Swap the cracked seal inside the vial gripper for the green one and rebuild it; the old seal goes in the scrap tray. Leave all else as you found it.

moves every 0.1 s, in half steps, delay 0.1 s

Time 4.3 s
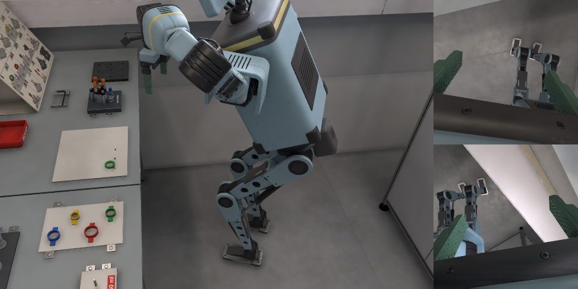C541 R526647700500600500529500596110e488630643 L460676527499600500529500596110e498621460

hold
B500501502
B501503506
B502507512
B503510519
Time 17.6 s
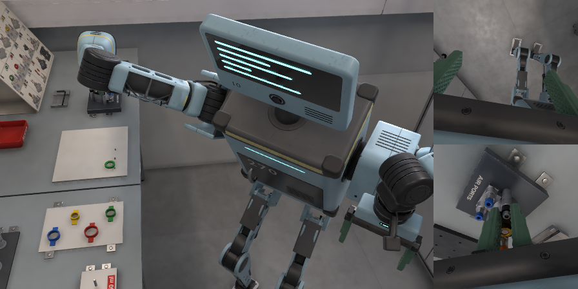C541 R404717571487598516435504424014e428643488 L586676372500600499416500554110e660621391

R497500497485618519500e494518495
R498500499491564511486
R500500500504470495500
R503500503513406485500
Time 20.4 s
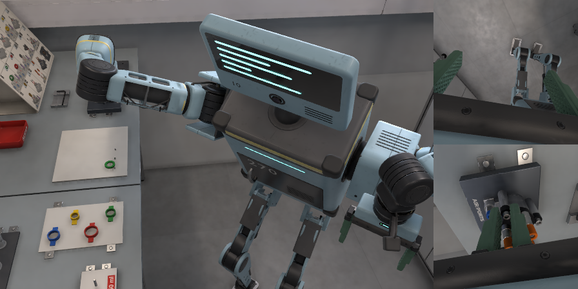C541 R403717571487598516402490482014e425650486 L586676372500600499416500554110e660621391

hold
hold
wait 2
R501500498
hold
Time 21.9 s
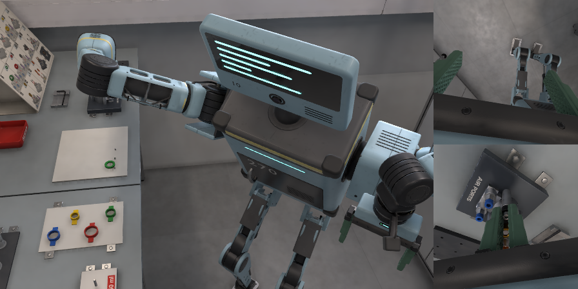C541 R404717571487598516451507413009e427646488 L586676372500600499416500554110e660621391

R498500499491570511500
R497502497488610518500
R495502496486616520500
R497500497485614519500
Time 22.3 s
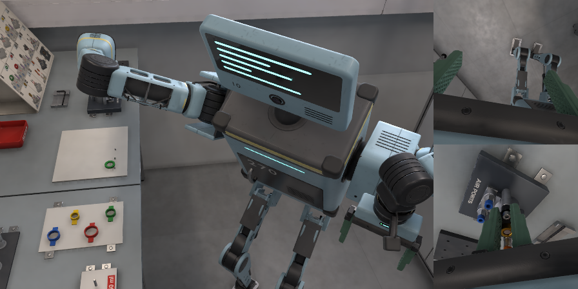C541 R404717571487598516427502431014e426647487 L586676372500600499416500554110e661622391

R498500499486602517486
R500500500496528505500
R502500501508442491500
R503500503514396483500
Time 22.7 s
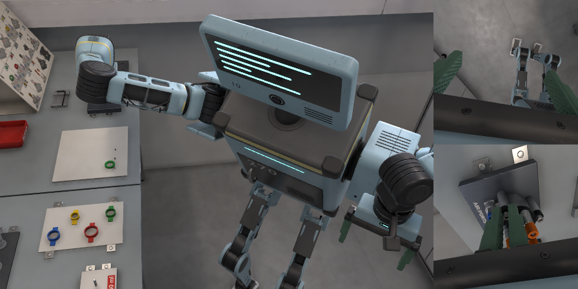C541 R403717570487598517402490484009e425650485 L586676372500600499416500554110e660622391

R503500503515386481500e508474509
R502500504515384481500
R502498504515390481514
R500498503506462492505
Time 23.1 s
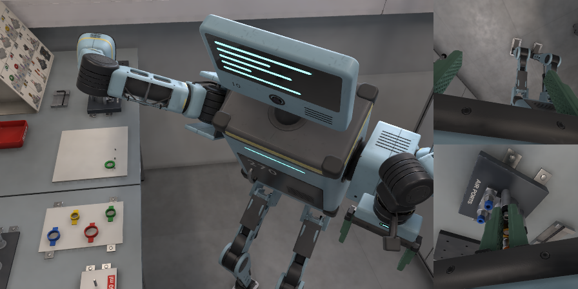C541 R404717571486598516445506417009e427645487 L586676372500600499416500554110e660622391

R498500499494554508500
R498502499486604517500
R498502496483616520500
R497500497485616519500
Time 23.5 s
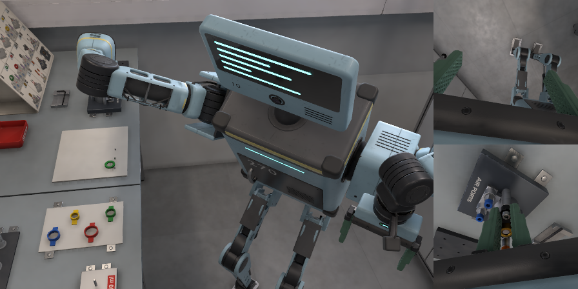C541 R404717571487598516431503428014e426647487 L586676372500600499416500554110e660622391

R497500497486610517486
R498500499494544508500
R502500501505456494500
R503500503513402485500e506478505
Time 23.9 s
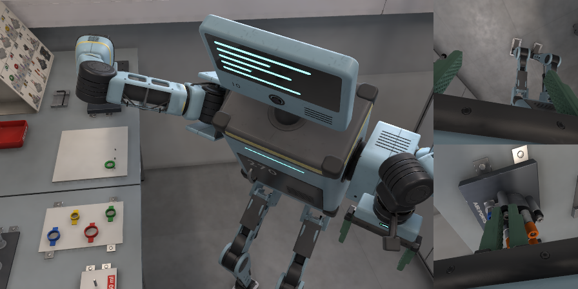C541 R403717570487598516402489485009e425651486 L586676372500600499416500554110e660622391

R503500503517388480500
R503500503517384480500
R502498504515384481514
R500500503508446491505
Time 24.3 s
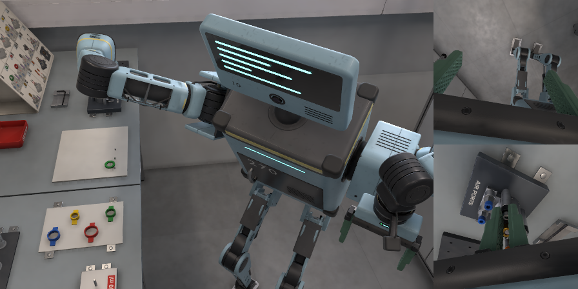C541 R404717571487598516441506419009e426646487 L586676372500600499416500554110e660621391

R500500500495538506500
R498502499487598515500
R497502497485614519500
R495500496485614519500
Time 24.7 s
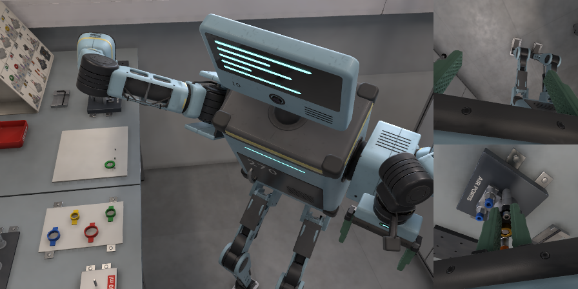C541 R404717571487598516434503425014e426647487 L586676372500600499416500554110e660621391

R497500497485614519500
R498500499491562511486
R500500500504472495500e503490503
R503500503513410485500
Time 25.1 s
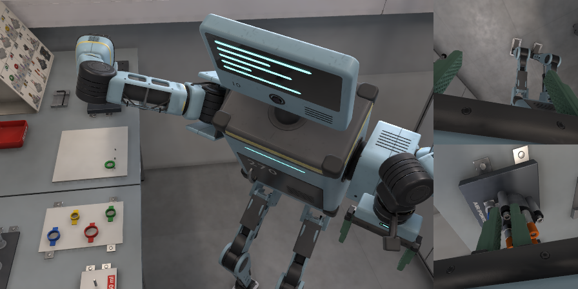C541 R403717570487598516402489487010e425651486 L586676372500600499416500554110e660621391

R503500503515388481500
R505500504517384480500
R502498504517384480500
R500498503510428488515
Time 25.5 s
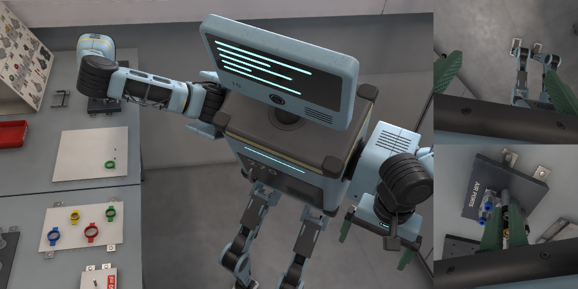C541 R404717571487598516438505422009e426647487 L586676372500600499416500554110e661621391

R500500500497518503505
R498500499490588515500
R497502497486614520500
R495500496483616520500
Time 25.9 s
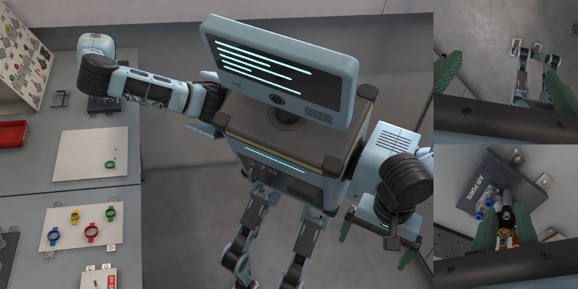C541 R404717571487598516437505422024e426647487 L586676372500600499416500554110e660621391

R497500497485614519500
R498500499490576512482
R500500500501490498500e503490503
R504500501511420486500
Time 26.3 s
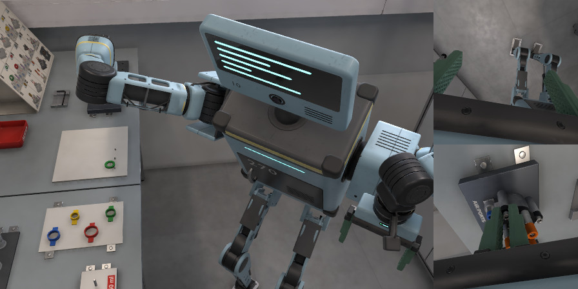C541 R403717571487598517402489487009e425651485 L586676372500600499416500554110e660621391

R504500501515390481500
R503500503514384480500
R503500503514386480500
R502498504511414486515
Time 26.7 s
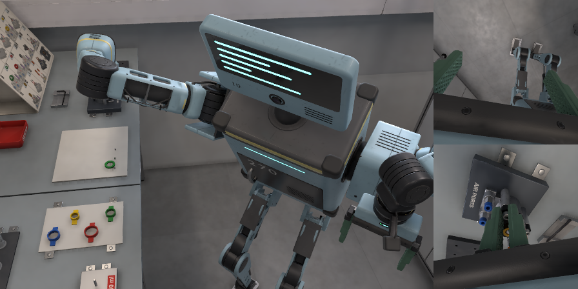C541 R404717571487598516434504425009e426647487 L586676372500600499416500554110e660621391

R502500501501500498505
R500500497490578512500
R497502497488612518500
R496502499485616519500
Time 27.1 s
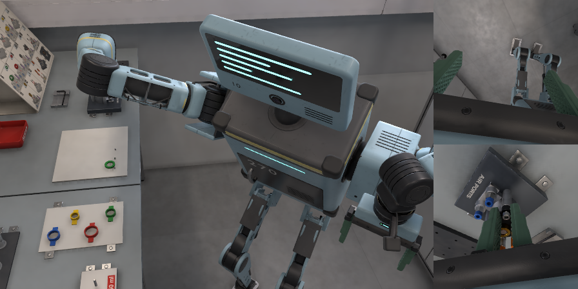C541 R404717571487598516441505419014e426647487 L586676372500600499416500554110e661621391

R495500496485612519500
R497498497487590515486
R498500499499510502500
R503500503510430488500e505484504
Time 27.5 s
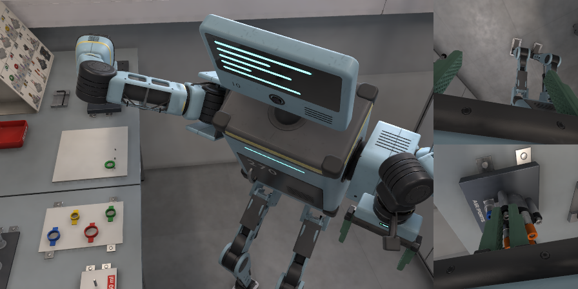C541 R403717570487598516402489486009e425651485 L586676372500600499416500554110e660621391

R505500504514394483500
R503500503515386481500
R502498504517384480500
R502498504514400483514
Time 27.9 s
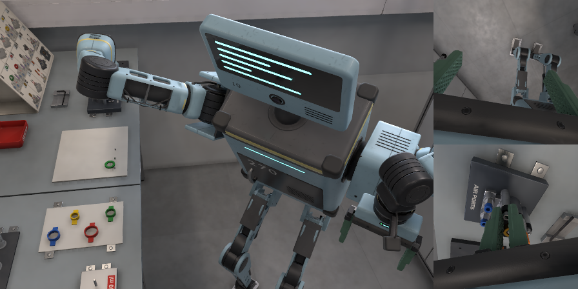C541 R404717571487598516431503428009e426647487 L586676372500600499416500554110e661621391

R500500503503480497505
R500502497491566511500
R497502497486608517500
R495500496485616519500
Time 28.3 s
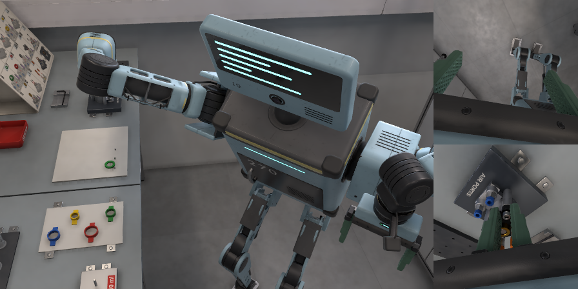C541 R404717571487598516445506417014e426647487 L586676372500600499416500554110e660621391

R497500497485614519500
R497500497488604518486
R498500499498530506500e501498498
R503500500508446491500
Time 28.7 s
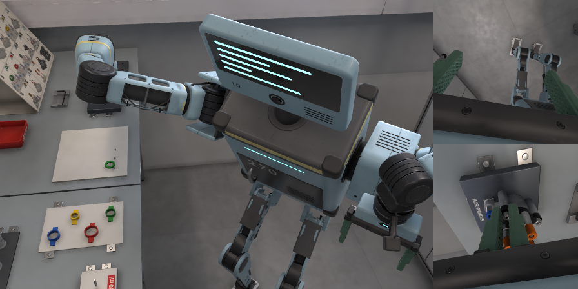C541 R403717570487598517402490486009e425651485 L586676372500600499416500554110e660621391

R504500501511404483500
R503500503512396482500
R503500503514394483500
R502498504513400485500
